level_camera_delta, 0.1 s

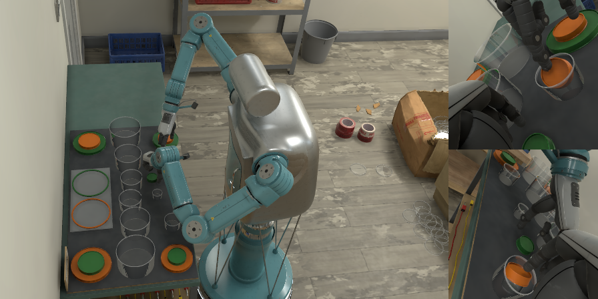R -89 1445 1510, -1 100 -1, -33 -1 -95, 57, tips 16 -2 125, 15 96 126, 6 43 74. L -131 1477 1375, -1 100 2, 65 2 -76, 42, tips 16 -7 125, 15 -86 125, 6 -44 74. Base. Camera 1515, 7 69 72, 100 -10 0

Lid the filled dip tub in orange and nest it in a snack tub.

R499502506500500500501t500499500i500500500m500500500 L500500500500500500499t500500500i500500500m500500500
